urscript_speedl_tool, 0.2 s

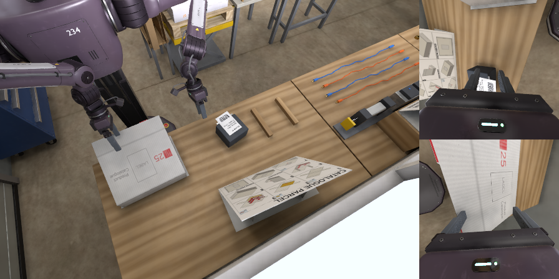R -373 723 318, 22 87 -45, 39 -50 -77, 108. L -30 753 464, 23 86 -45, -39 50 77, 41. Base. Camera 908, 0 91 41, 100 -1 0

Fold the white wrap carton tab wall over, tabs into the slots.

speedl(in_tool([-0.001, -0.099, 0.105, 0.00, 0.00, 0.00]), a=5) # right
rq_move(5) # right
speedl(in_tool([0.000, 0.000, 0.000, 0.00, 0.00, 0.00]), a=5) # left
rq_move(159) # left
set_base([0.000, 0.000, 0.00])
